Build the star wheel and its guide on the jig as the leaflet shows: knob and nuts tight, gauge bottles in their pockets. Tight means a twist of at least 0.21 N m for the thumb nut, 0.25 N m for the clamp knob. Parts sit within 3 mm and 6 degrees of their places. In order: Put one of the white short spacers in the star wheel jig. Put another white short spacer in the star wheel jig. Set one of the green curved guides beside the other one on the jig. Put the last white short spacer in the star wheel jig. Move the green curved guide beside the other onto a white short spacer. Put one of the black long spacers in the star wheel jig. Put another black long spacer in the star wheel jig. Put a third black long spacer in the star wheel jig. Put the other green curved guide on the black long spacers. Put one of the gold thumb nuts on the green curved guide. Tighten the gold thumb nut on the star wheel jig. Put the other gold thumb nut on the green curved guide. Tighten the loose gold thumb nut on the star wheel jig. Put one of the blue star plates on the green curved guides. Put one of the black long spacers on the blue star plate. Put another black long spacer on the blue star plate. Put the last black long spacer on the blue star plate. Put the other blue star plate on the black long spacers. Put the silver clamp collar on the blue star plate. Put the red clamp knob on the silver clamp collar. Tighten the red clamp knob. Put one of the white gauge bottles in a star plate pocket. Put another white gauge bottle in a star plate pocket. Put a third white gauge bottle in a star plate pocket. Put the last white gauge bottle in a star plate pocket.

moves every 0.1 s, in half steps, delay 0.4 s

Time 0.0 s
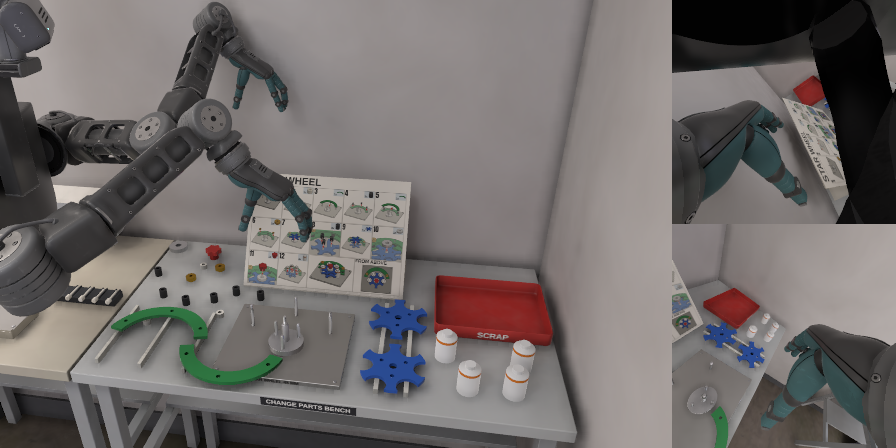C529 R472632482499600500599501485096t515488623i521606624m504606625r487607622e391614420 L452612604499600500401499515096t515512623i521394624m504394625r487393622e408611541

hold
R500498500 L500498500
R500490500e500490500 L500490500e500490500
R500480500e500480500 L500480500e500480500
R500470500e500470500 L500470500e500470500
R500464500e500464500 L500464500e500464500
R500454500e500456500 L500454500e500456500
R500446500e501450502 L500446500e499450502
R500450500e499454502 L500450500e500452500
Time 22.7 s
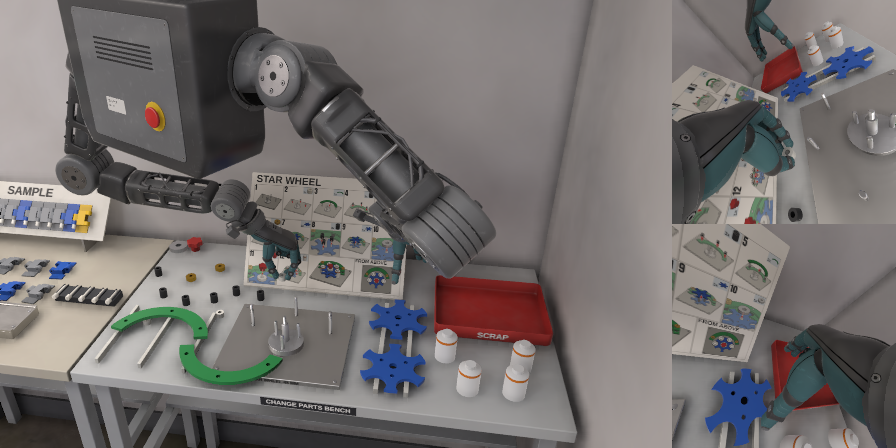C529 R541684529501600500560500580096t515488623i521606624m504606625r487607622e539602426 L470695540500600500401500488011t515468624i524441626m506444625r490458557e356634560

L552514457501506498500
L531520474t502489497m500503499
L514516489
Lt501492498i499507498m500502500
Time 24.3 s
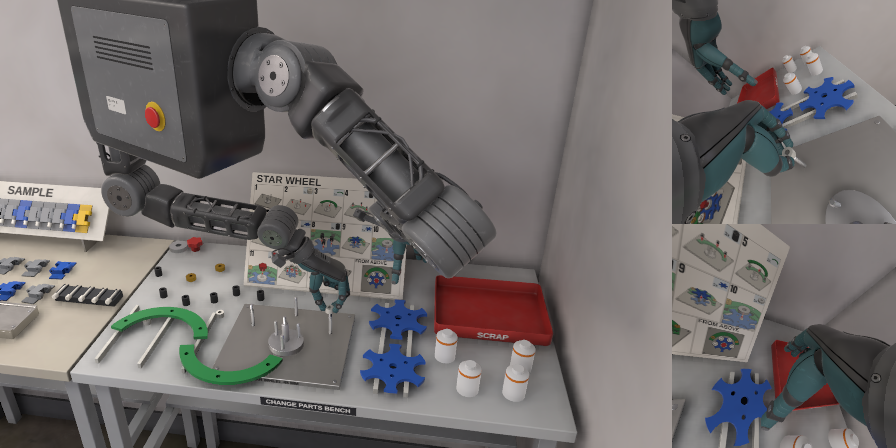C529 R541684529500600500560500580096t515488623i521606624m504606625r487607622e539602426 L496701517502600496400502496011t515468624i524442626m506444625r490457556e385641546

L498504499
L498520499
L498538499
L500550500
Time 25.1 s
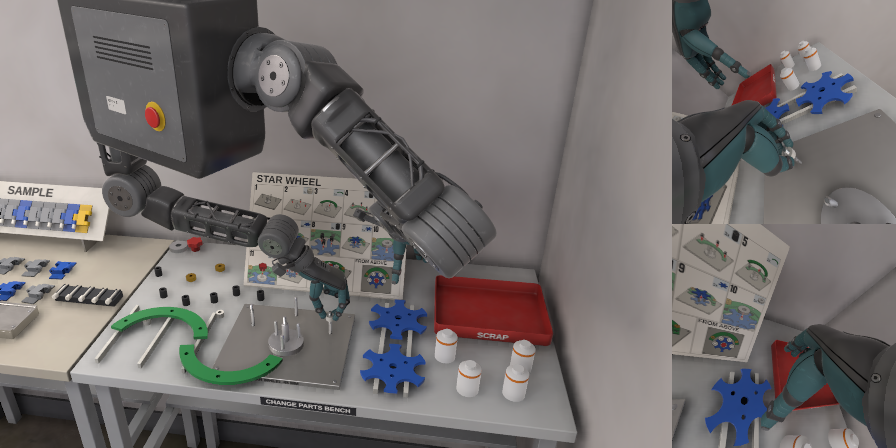C529 R541684529500600500560500580096t515488623i521606624m504606625r487607622e539602426 L496708517502600496400502496011t514468624i524442626m506444626r490457556e386641546

Lt500505500i500495500m500495500
L500500500t500506500i500492499m500489499r500502504
Lt501502500i499494499m500492499r500501505
Li499497500m500496500r500501506
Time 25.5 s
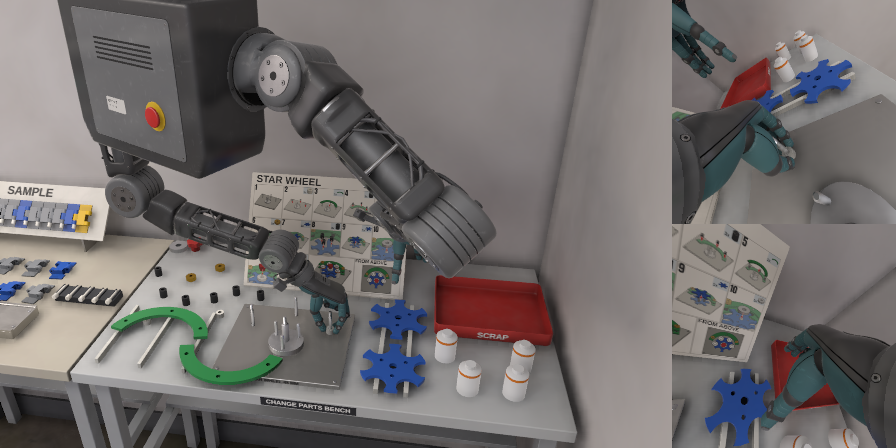C529 R541684529500600500560500580096t515488623i521606624m504606625r487607622e539602426 L496716517502600495400502496014t514470624i524439626m506442626r490457556e388641545

Lr500501506
Li500501500
Ri501500500r500492501 Lr500501503
Ri502500500m501500500r500462496
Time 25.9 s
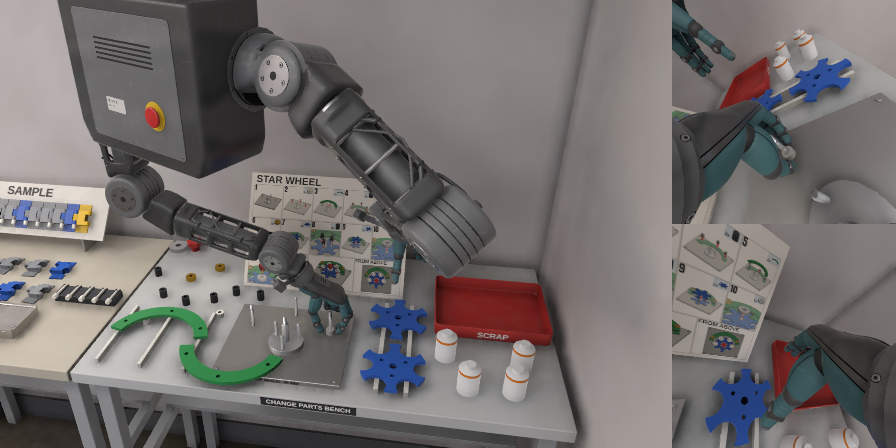C529 R541684529500600500560500580096t515488623i521606624m504606625r487607622e539602426 L496717517502600495400502496027t515474624i524433625m506433625r490458560e388641545

Ri502500500m502500500r502438471
Rr502448450
Rr503475455
Rr501496475
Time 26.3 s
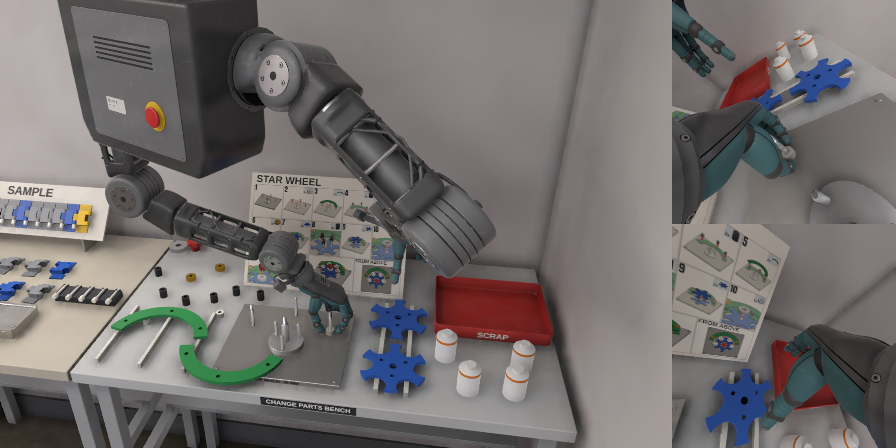C529 R541684529500600500560500580096t515488623i522605624m504606625r487591623e539602426 L496717517502600495400502496025t515473624i523433625m506433625r490460565e388641545

hold
Rr500501496
Rt500511501i500485501m500488500 L500488500
Rt500512501 L498468499500498500500
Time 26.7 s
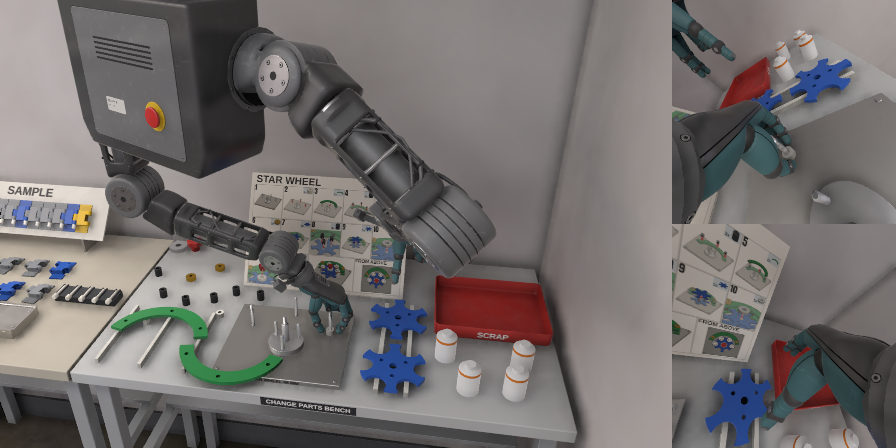C529 R541684529500600500560500580096t515488623i523606624m506606625r490540572e539602426 L496716517502600495400502496025t515473624i523433625m506433625r490460566e388641545

Rt500513501i501488500m500488500 L495442503502494501500
Rt500512500i501489500m500488500 L489420507502490501500e475500501
R487502500500498500500t500512500i500488500m500488500 L478408516499488502500
R463504504500492500500t500511500i500488500m500488500 L462402530501486502500
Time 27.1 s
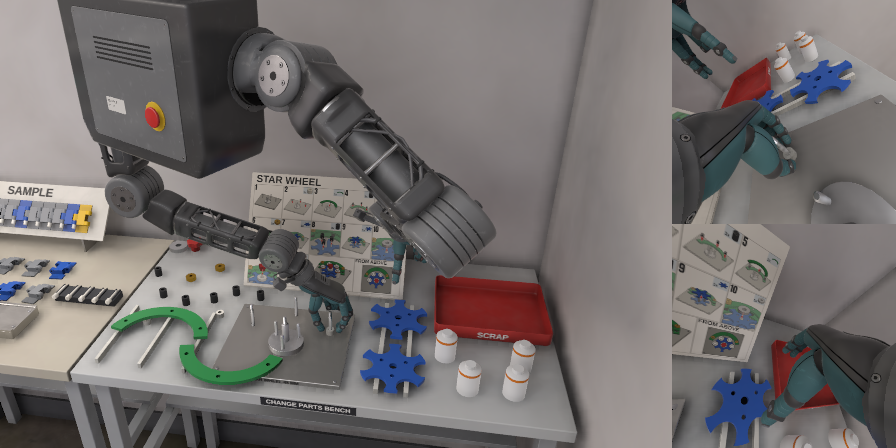C529 R541684529500600500560500580088t515494624i523596626m506599625r490541567e539602426 L496715517502600495400502496025t515473624i523433625m506433625r490460566e388641545

R432506503500486500500t500511500i500488500m500488500 L439414544501484502500
R407508505500482500500t500510500i500495500m500488500 L420438559502484501500
R388512506500478500500t500510500i500495500m500495500 L408466571502484501500
R374514508500474500500t500503500i500497500m501496500 L402486575501484502500
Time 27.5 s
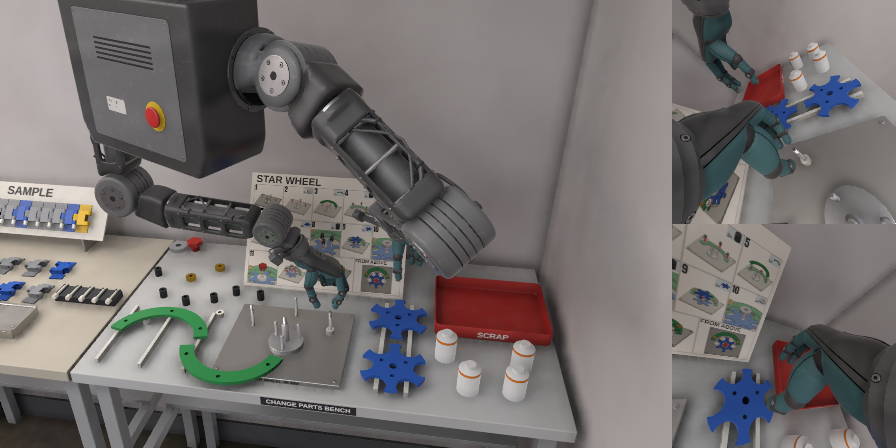C529 R539684530500600500559500581058t515510624i524580626m506584625r490541566e539602426 L493697520502600496401502489025t515473624i523433625m506433625r490460566e382641545

R369516507500472500500t500503500 L402496575501484502500
R368516509499472502500t500506499i499496499m500495499r500500499e454548513 L402500575501484502500e404454542
R368518509499472502500t500501500i500499500m500499500e453546517 L400502575502484501500e407444545
R368520509500474500500t499500500i500501500e448546520 L402502577502484501500
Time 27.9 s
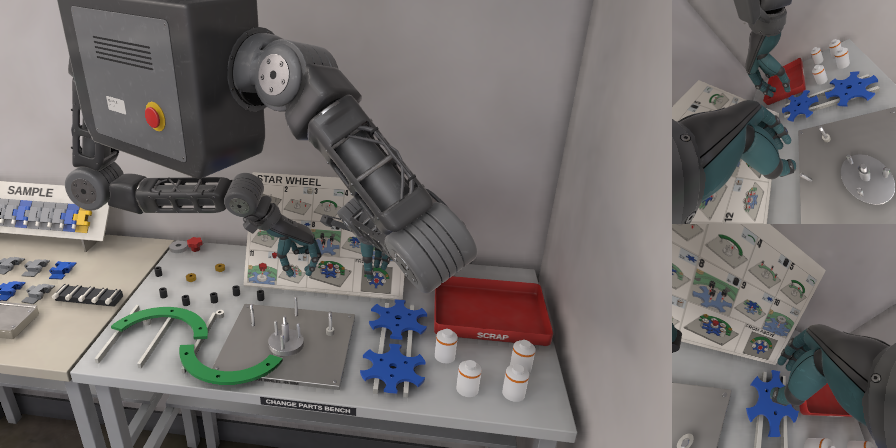C529 R518686531500600500546500589035t515522625i524572626m506572625r490541566e534608425 L476685533502600498403502477025t515473624i523433625m506433625r490460566e365638548

R367522506500474500500t500498500 L400502575501484502500
R369524507499472502500i500501500r500500501 L402500575501484502500
R371524507499472502500 L402500575502484501500
R369526507500472500500 L402500577502484501500
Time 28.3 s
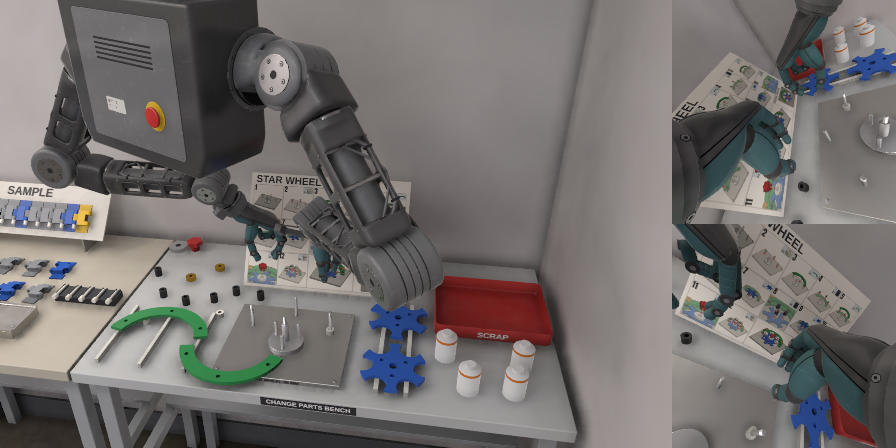C529 R491689533500600500527500596029t515525624i524569625m506569625r490541566e523618428 L455685549502600499406501466025t515473624i523433625m506433625r490460566e345629557

R369532507500472500500 L405502572501484502500
R372536508499472502500e444534542 L418502563501486502500
R385540507499474502500e449530543 L435502549502490501500
R402546506500478500500e454524541 L449500539502492501500
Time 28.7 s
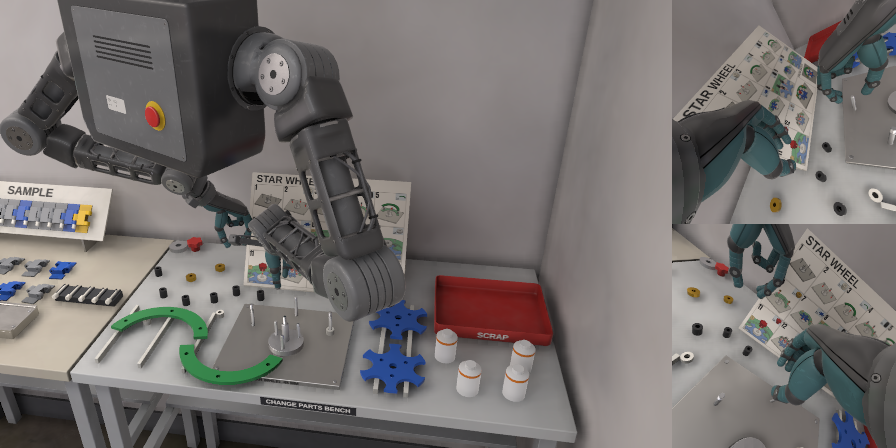C529 R462694534500600500508500600031t515523624i524570625m507570625r490541566e511628433 L434685565501600499410501456025t515473624i523433625m506433625r490460566e328612566

R427548501499482502500 L465500527
R458544502499488502500 L484500512500498500500
R485532502500492500500 L499500502500498500500
R494516498 L502500499
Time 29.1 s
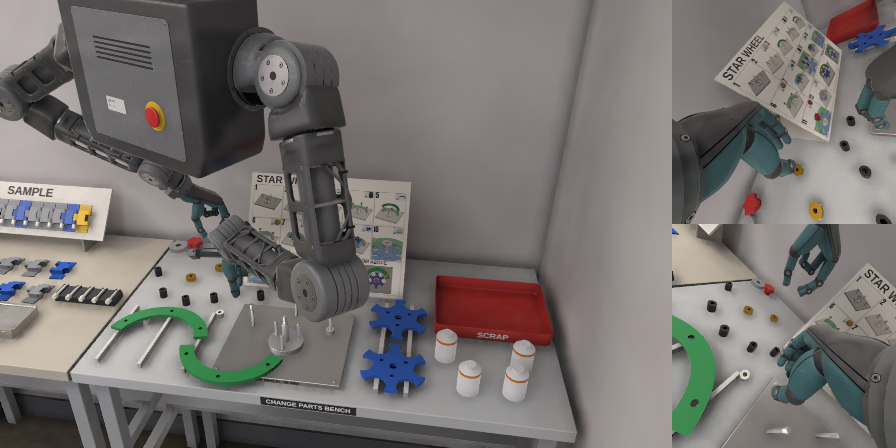C529 R434703536500600500486500599031t515523624i524570625m507570625r490541566e495636444 L417685579500600500415501447025t515473624i523433625m506433625r490460566e318591576

hold
hold
hold
R502502501
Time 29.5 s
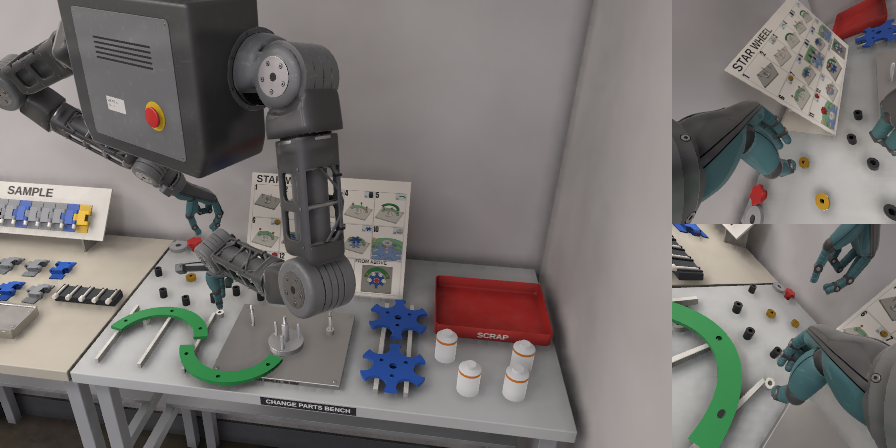C529 R428710537500600500480500598031t515523624i524570625m507570625r490541566e493638447 L415685580500600500416500446025t515473624i523433625m506433625r490460566e317589577

R500508500
R500512500499500502500
R500512500
R502510501
R500510500
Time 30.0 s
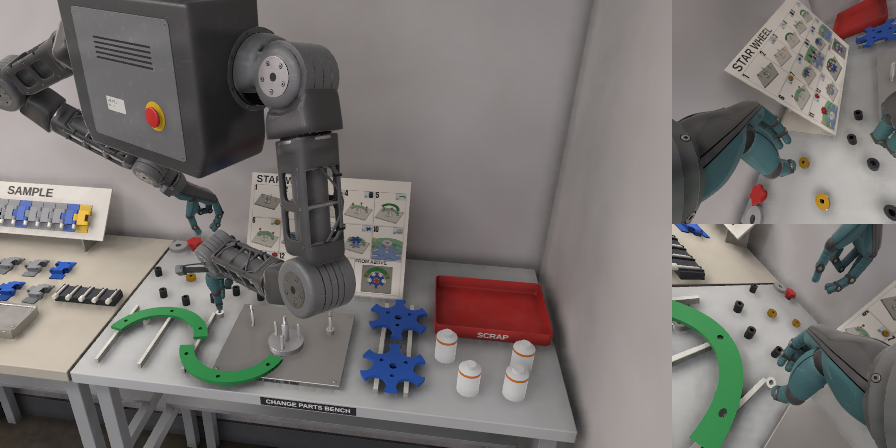C529 R428711537500600500480500598031t515523624i524570625m507570625r490541566e492638448 L415685581500600500416500446025t515473624i523433625m506433625r490460566e317589577

R500512500
R500512500
R499512502
R500512500
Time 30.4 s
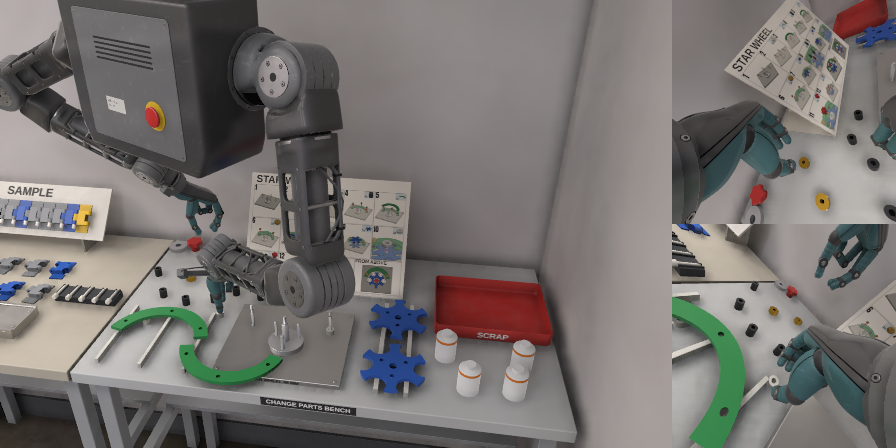C529 R428713536499600500480500598031t515523624i524570625m507570625r490541566e492638448 L415685581500600501416500446025t515473624i523433625m506433625r490460566e317589577

R500512500
R500510500
R498510499
R500512500
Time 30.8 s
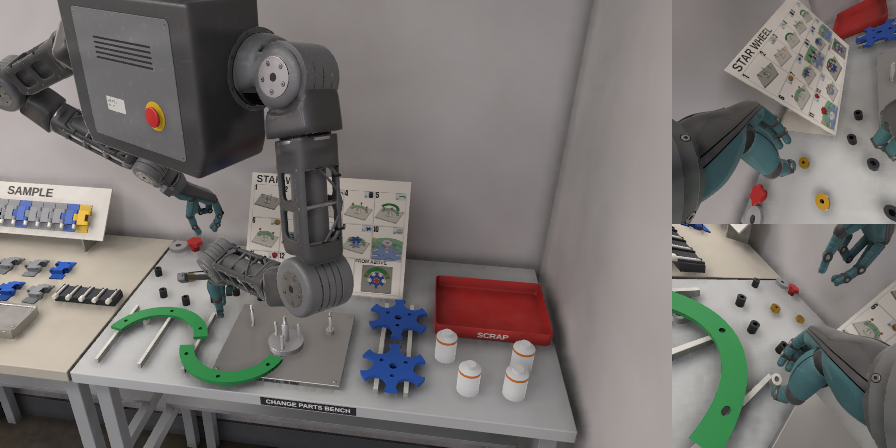C529 R428716537499600500480500598031t515523624i524570625m507570625r490541566e492638449 L415685580500600500416500446025t515473624i523433625m506433625r490460566e317589577

R501512498
R500512500
R500512500
R501500498
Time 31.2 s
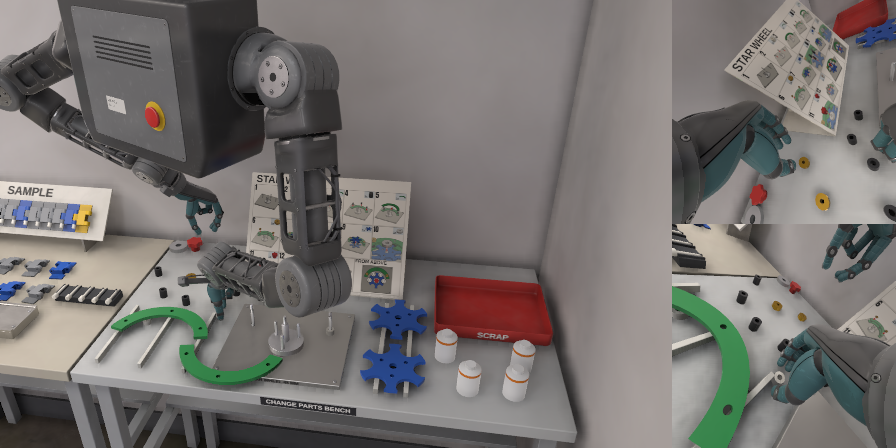C529 R428718536499600500480500598031t515523624i524570625m507570625r490541566e491638449 L415685581500600501416500446025t515473624i523433625m506433625r490460566e317589577

Rt501502500
hold
hold
hold
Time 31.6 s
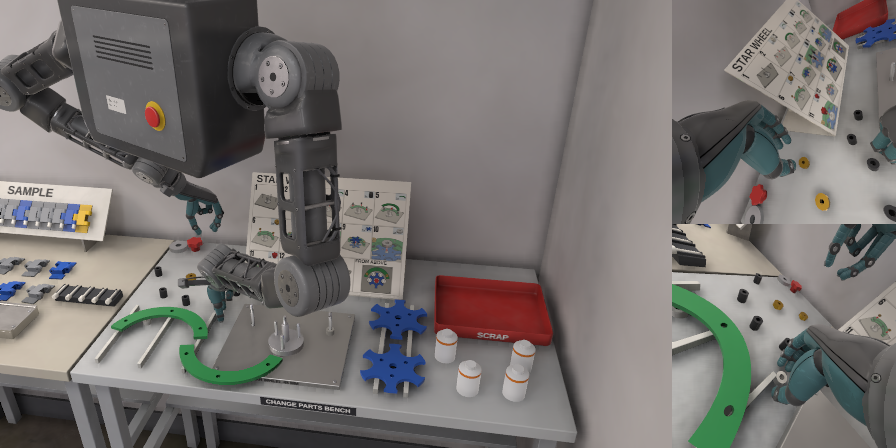C529 R428719537499600500480500598032t514522624i524570625m507569625r490541566e490638450 L415685580500600500416500446025t515473624i523433625m506433625r490460566e317589577

hold
R500498500t500504500i500495500m500495500
hold
Rt500504500i500495500m500495500
Rt500503500i500495500m500495500
Rt500503500i500495500m500495500
Rt500503500i500495500m500495500
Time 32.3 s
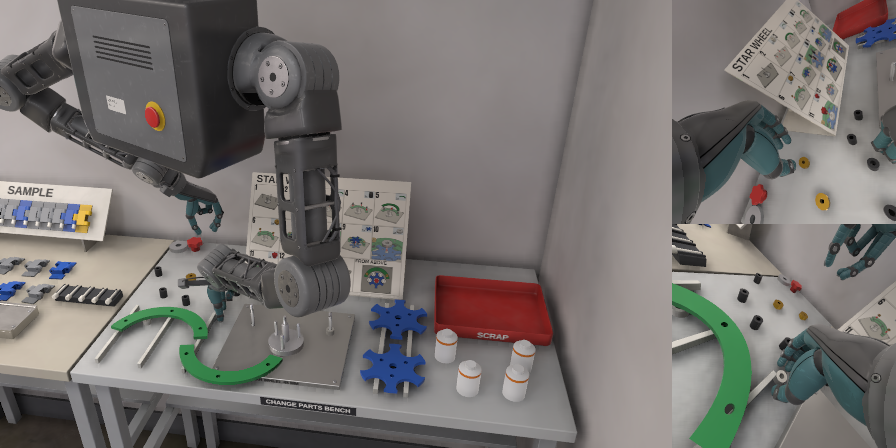C529 R428719536499600500480500598029t515525624i524569625m507569625r490541566e491638449 L415685581500600500416500446025t515473624i523433625m506433625r490460566e317589577

Rt500503500i500495500m500495500
Rt500504500i500495500m500495500
R500496500t500499500i500500499m500494500
R500478500t500504499i499498499m500498499r500500499
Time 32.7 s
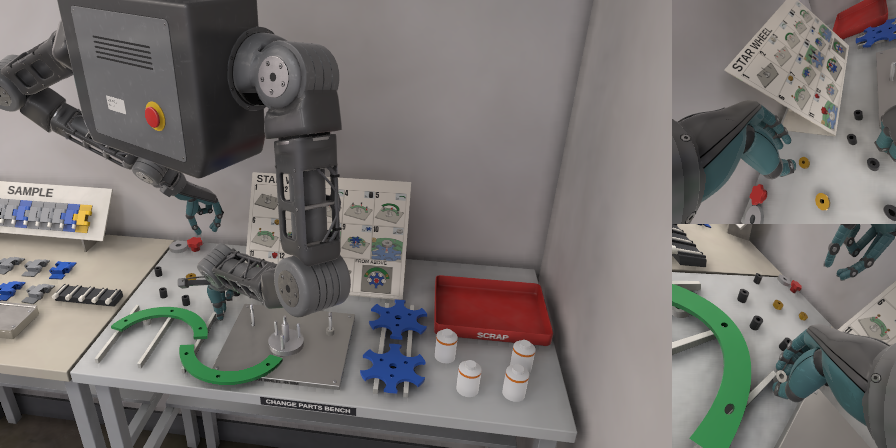C529 R428719536499600500480500598017t515529624i524562625m507562625r490541566e491638449 L415685580500600500416500446025t515473624i523433625m506433625r490460566e317589577

R506456500t501509497i499496498m499498497r500500497
R530442498t501510497m499499498
R557438496t500507498i500497499r500500497
R590448493t500507499i499496499m500497499r500500497
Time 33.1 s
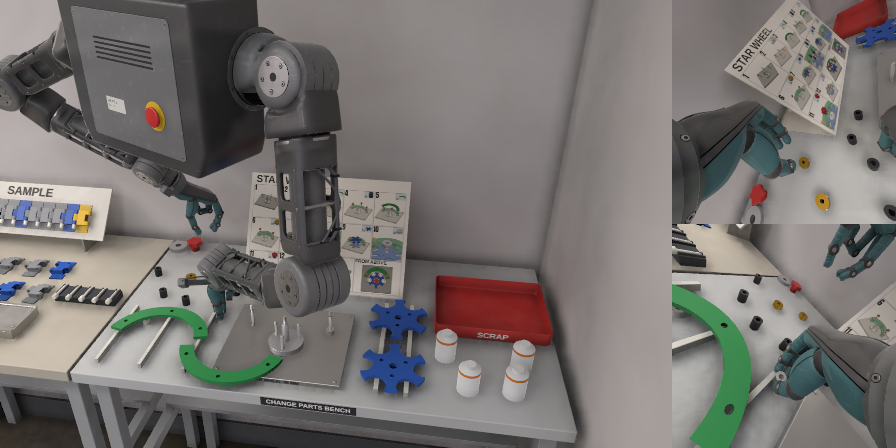C529 R428718536499600500480500598013t515530625i524558626m507557626r490541566e491638449 L415685581500600501416500446025t515473624i523433625m506433625r490460566e317589577

R611462493t500507498m500496498r500500497e594470478
R623476493t500509498i499495499m500495498r500500497e599462482
R623484493t500510497r500501497e595456483
R607490492i499494498m500495498e579456486
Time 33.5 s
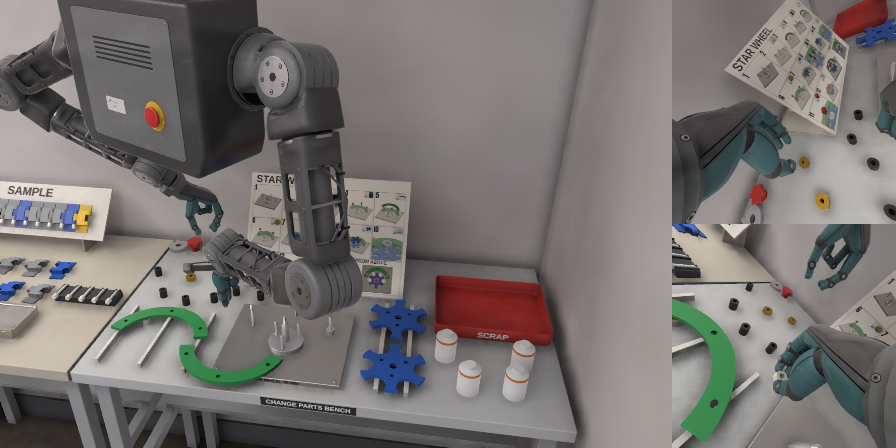C529 R434708536499600500480500598011t516532624i524558625m506558625r490541563e497636445 L415685581500600500416500446025t515473624i523433625m506433625r490460566e317589577

R592496494r500501497e564460490
R568502497e546470493
R549504498
R525504499r500501499
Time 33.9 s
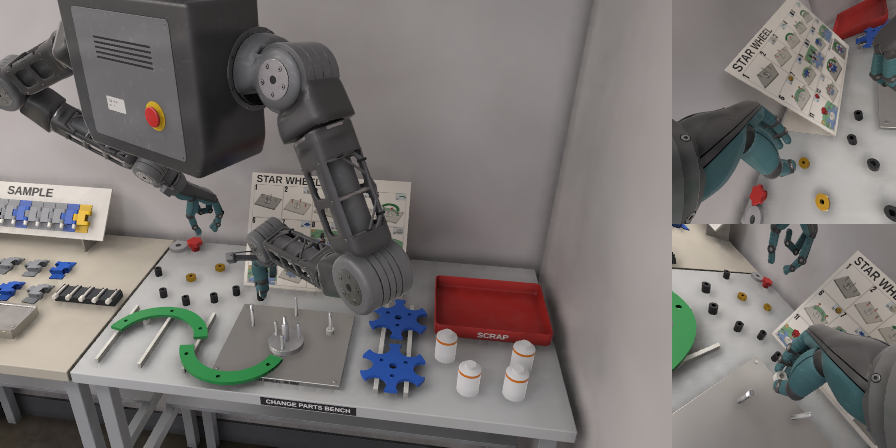C529 R459702534499600500480500598010t515532624i524557625m506557625r490541559e517629440 L415685581500600500416501446025t515473624i523433625m506433625r490460566e317589577

hold
hold
hold
hold
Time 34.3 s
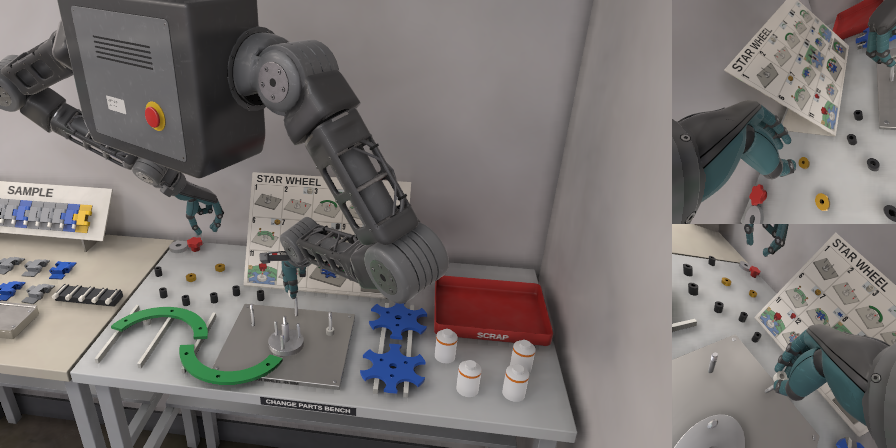C529 R475701533499600500480500598010t515532624i524557625m506557625r490542556e528621438 L415685581500600500416500446025t515473624i523433625m506433625r490460566e317589577

R499506498501500502500
R499510498503500503500
R499512498503500503500
R498512499
R500512500502500501500
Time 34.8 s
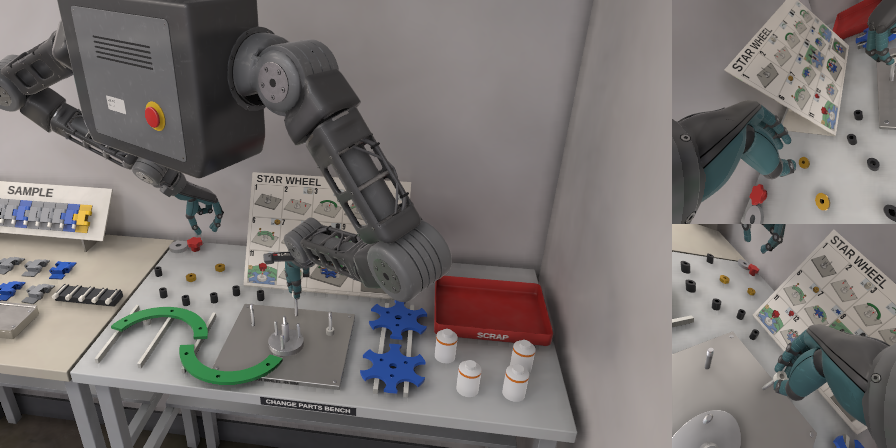C529 R475702533499600500480500598010t515532624i524557625m506557625r490543556e528621439 L415685580500600500416500446025t515473624i523433625m506433625r490460566e317589577

R500512500
hold
hold
hold
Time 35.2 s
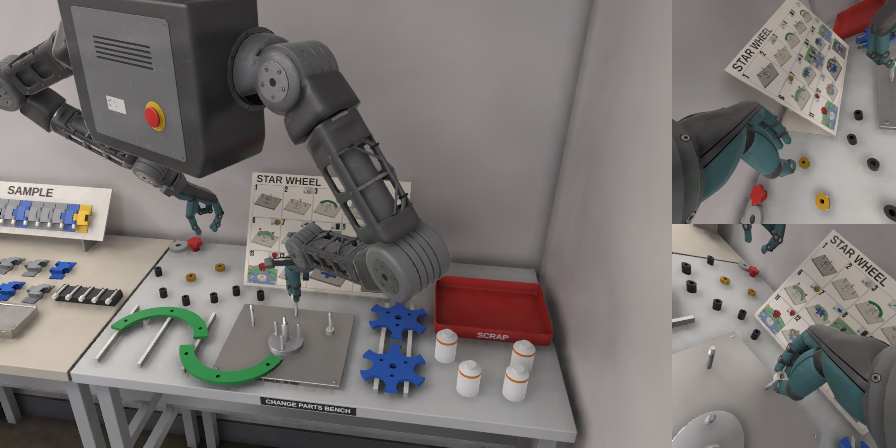C529 R475704533497600501480498598010t515532624i524557625m506557625r490543556e528622438 L415685581500600501416500446025t515473624i523433625m506433625r490460566e317589577

R500514500
R500530500
R500540500
R500542500t501507498i499496498m500496498
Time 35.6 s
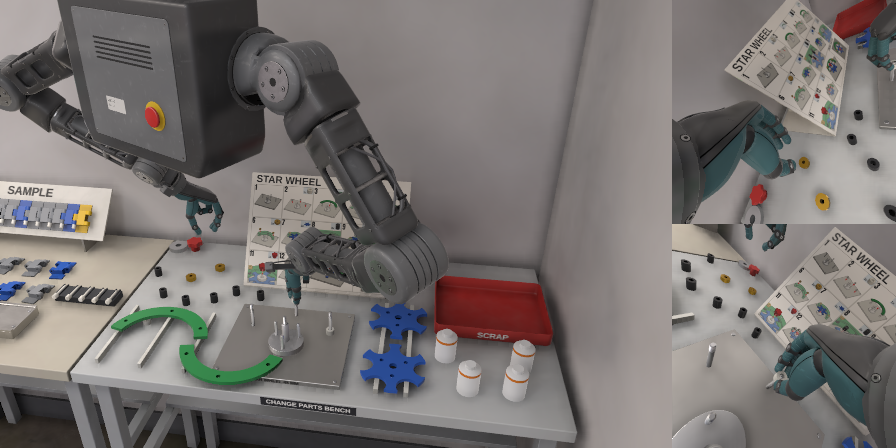C529 R475705533497600502480497598010t515532624i524557625m506557625r490543556e527622438 L415685581500600501416500446025t515473624i523433625m506433625r490460566e317589577

R500534500t500502499i500499499m500499499
R500522500t500499500i500501500m500501500
R501512498t500497500i500503500m500503500
Rt500495500i500505500m500505500
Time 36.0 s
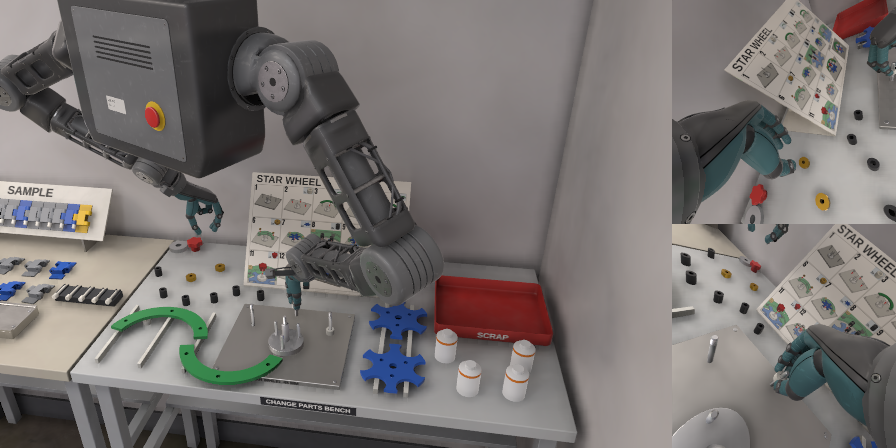C529 R475711533497600502480497598010t515532624i524557625m506557625r490543556e525624439 L415685581500600501416500446025t515473624i523433625m506433625r490460566e317589577

R500500500t500494500i500509500m500509500r500498504
Rt500498500i500507500m500507500r500497506
R500496500t501497500i500507500m500507500r500498508
R498476499500502500500t501492500i500510500m500510500
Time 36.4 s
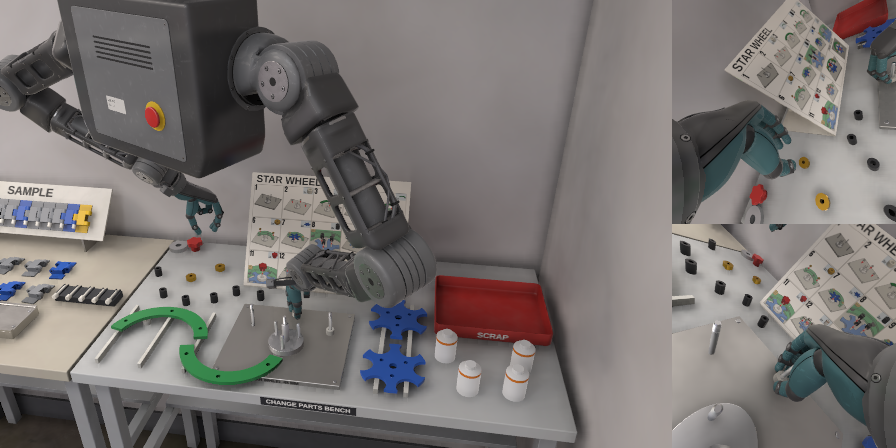C529 R475716533497600502480497598015t514530624i524560625m506560625r490543556e523625440 L415685581500600501416500446025t515473624i523433625m506433625r490460566e317589577

R494452500500506500500r500500504
R475430501498514499500
R448424499498518499500e467506478
R410438500498522499500e430526483
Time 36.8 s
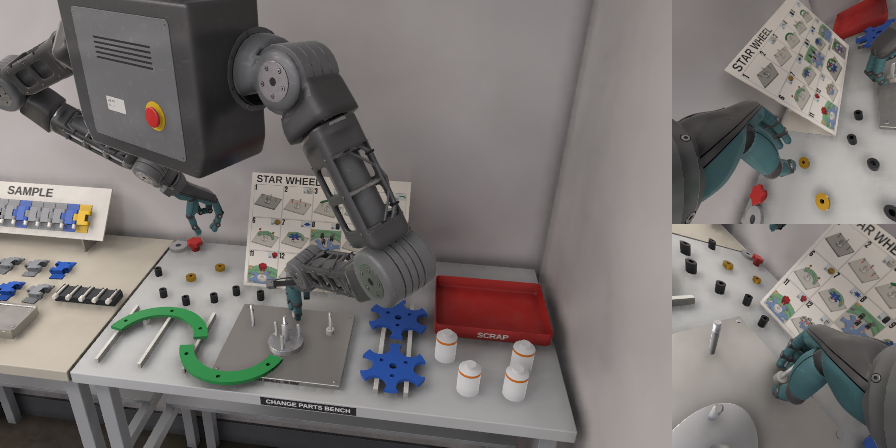C529 R475715533497600502480497598029t515525624i524569625m506569625r490540563e523625439 L415685581500600501416500446025t515473624i523433625m506433625r490460566e317589577

R385462499498524499500e393540489
R368482500498526499500e368540494
R366494500499526498500e360530500
R366500500501526498500e360518508
